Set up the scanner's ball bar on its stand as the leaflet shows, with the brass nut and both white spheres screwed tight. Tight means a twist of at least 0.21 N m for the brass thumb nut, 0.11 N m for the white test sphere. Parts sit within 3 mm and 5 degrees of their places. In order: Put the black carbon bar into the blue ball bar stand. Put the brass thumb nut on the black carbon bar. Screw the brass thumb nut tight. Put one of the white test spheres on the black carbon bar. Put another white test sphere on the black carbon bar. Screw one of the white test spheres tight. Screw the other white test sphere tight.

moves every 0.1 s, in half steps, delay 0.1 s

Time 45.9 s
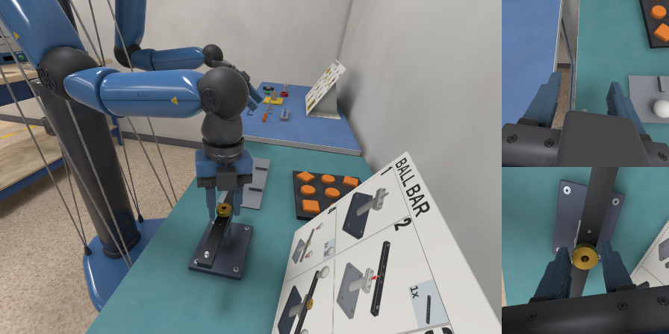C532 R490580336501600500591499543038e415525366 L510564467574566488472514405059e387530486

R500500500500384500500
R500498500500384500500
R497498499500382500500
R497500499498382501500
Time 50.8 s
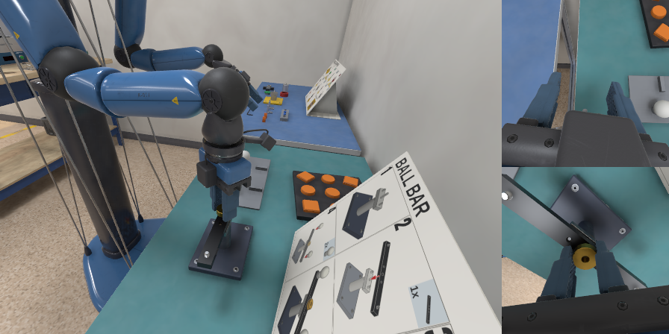C532 R490580336500600500546500411027e416525366 L510564467574566488472514405059e387530486

R499500498500608500511
R499500498500568500500
R499500498500524500500
hold
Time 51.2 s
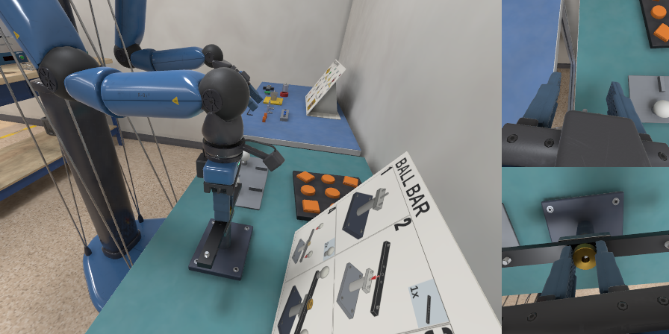C532 R490580336500600500484500401027e416525365 L510564467574566488472514405059e387530486

hold
hold
hold
hold
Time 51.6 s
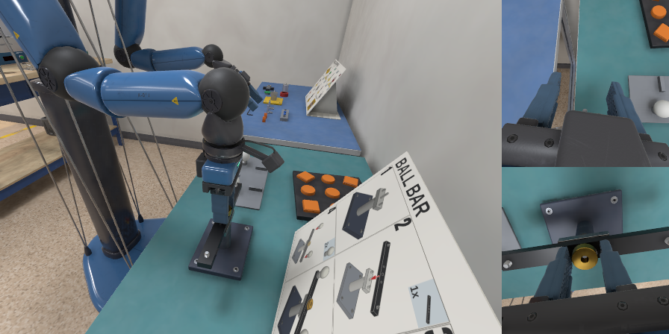C532 R490580335500600500484500401038e416525365 L510564467574566488472514405059e387530486

R501500502500500500500
hold
hold
hold
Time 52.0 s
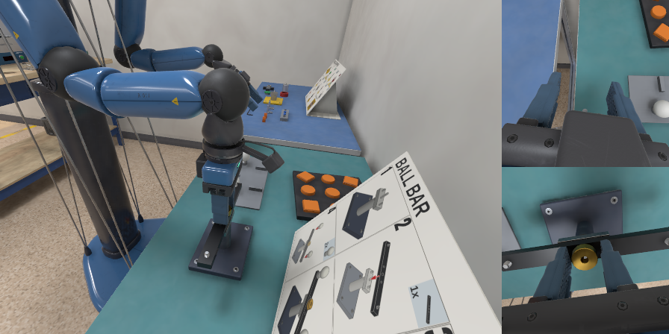C532 R490580336500600500484500401038e416524365 L510564467574566488472514405059e387530486

hold
R498500501500450500500
R498500501500400500500
R500498500500384500500
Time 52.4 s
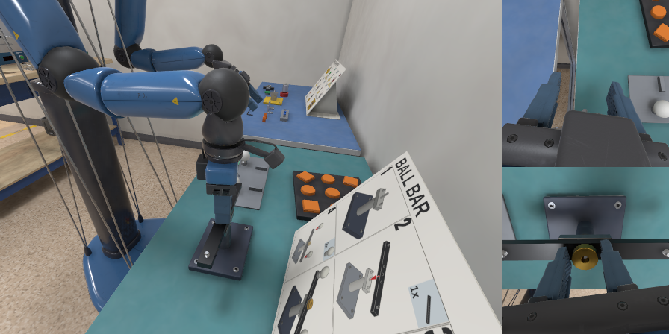C532 R490580336500600500521500402038e416525366 L510564467574566488472514405059e387530486

R500498500500384500500
R500498500500382500500
R500500500500382500500
R500500500500382500500
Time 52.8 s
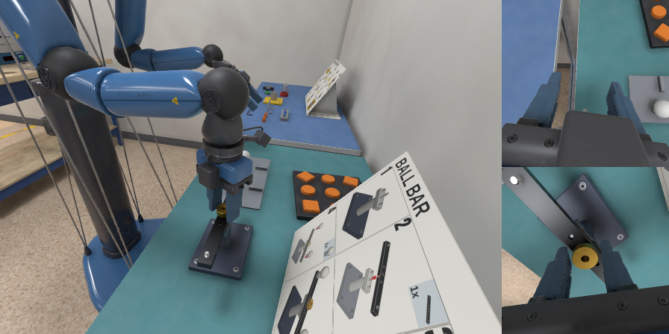C532 R490580336500600500590500455038e416525366 L510564467574566488472514405059e387530486

R500500500500382500500
R500500500500384500500
R500500500500382500500
R500498500500382500500
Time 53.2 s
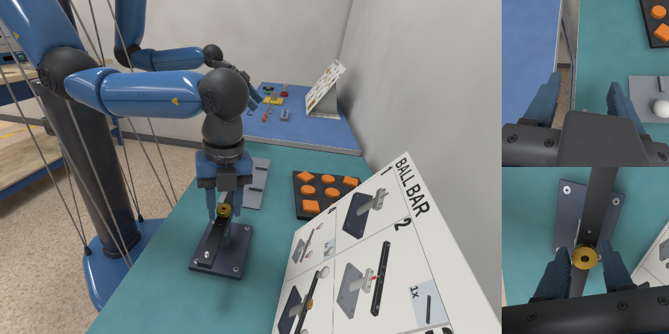C532 R490580336500600500591500542038e416525365 L510564467574566488472514405059e387530486

R500498500500384500500
R500500500500384500500
R498500501500382500500
R498498501500382500500
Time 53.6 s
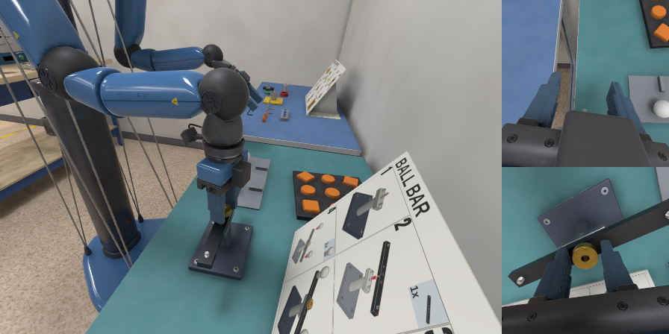C532 R490580336500600500524499597038e416525365 L510564467574566488472514405059e387530486

R500500500500382500500
R500500500498382501500
R500500500498382501500
R500500500500382500500
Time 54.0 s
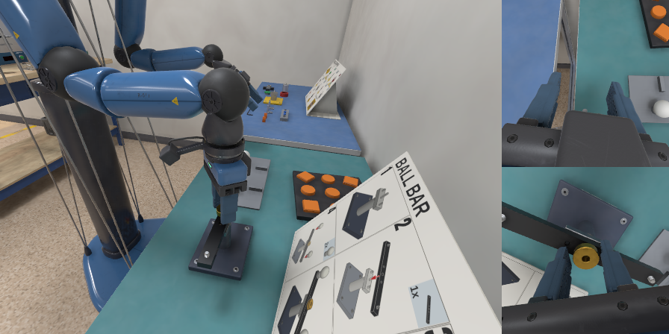C532 R490580336500600500438500579038e416524365 L510564467574566488472514405059e387530486

R500498500500384500500
R498498501500384500500
R498500501500382500500
R500500500500382500500
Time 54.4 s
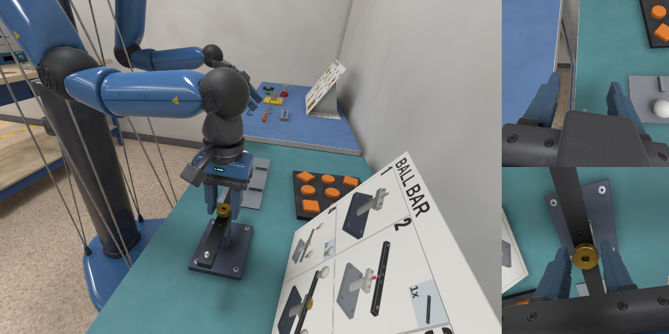C532 R490580336500600500400500501038e416525365 L510564467574566488472514405059e387530486

R500500500500382500500
R500498500500384500500
R500500500500392500485
R500500500500432500500
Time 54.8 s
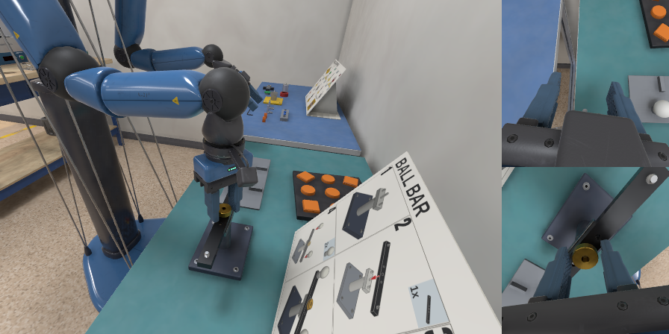C532 R490580336500600500435500424038e416524365 L510564467574566488472514405059e387530486

R500500500500476500500
hold
hold
hold
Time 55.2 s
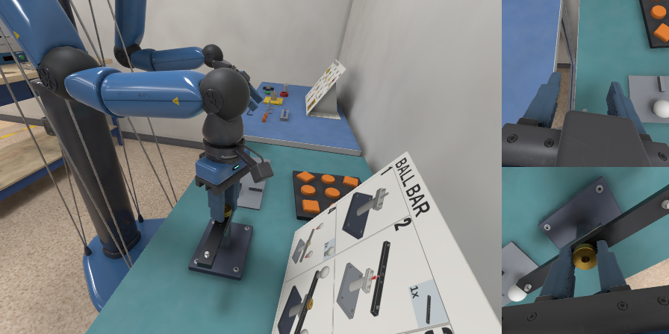C532 R490580336500600500443500418029e416524365 L510564467574566488472514405059e387530486

hold
R500498500500500500492
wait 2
R500498500500550500500
R500498500500600500500
R500498500500616500500
R500498500500616500500
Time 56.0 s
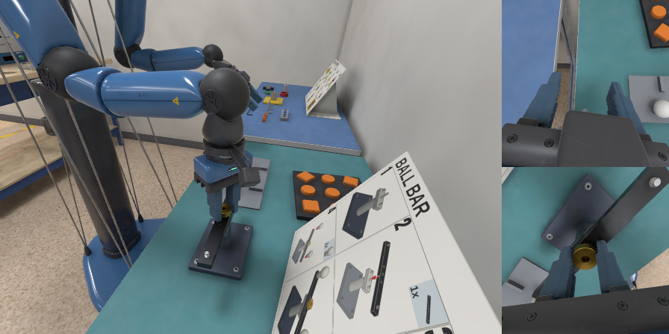C532 R490580336500600500411500454029e416524365 L510564467574566488472514405059e387530486

R500498500500618500500
R500498500500618500500
R500498500500618500500
R500498500500618500500
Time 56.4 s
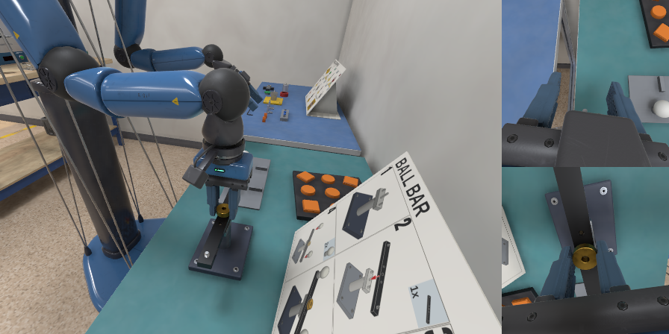C532 R490580336500600500408500540029e416524365 L510564467574566488472514405059e387530486

R500498500500618500500
R500498500500616500500
R500498500500618500500
R500498500500618500500
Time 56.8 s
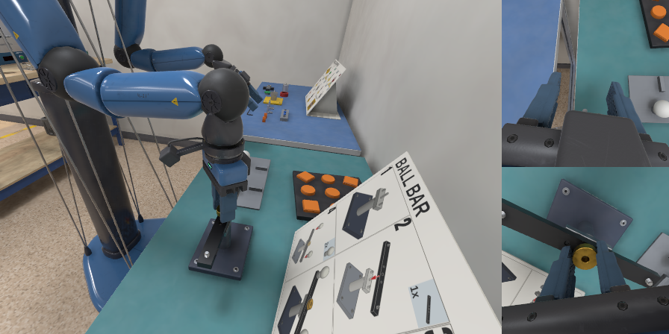C532 R490580336500600500474500597029e416525365 L510564467574566488472514405059e387530486

R500498500500618500500
R500498500500618500500
R500498500500618500500
R500498500500618500500
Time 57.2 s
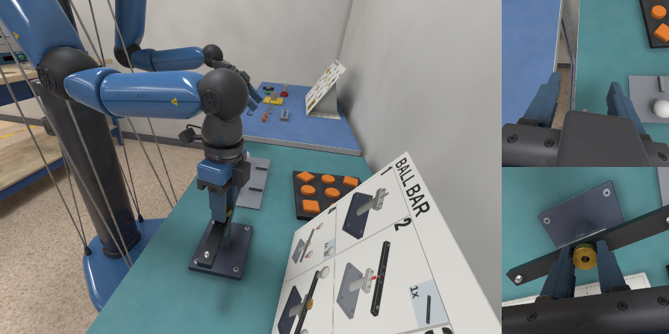C532 R490580336500600500560500580029e415525366 L510564467574566488472514405059e387530486

R500498500500618500500
R500498500500618500500
R500498500500616500500
R500498500500616500500
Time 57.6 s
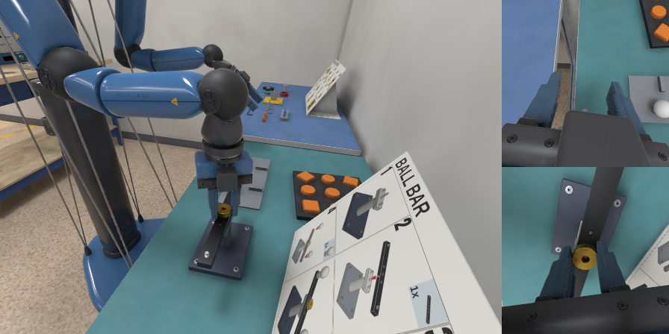C532 R490581336500600500600500503029e415525366 L510564467574566488472514405059e387530486

R500498500500618500500
R500498500500618500500
R500498500500618500500
R499498498500618500500
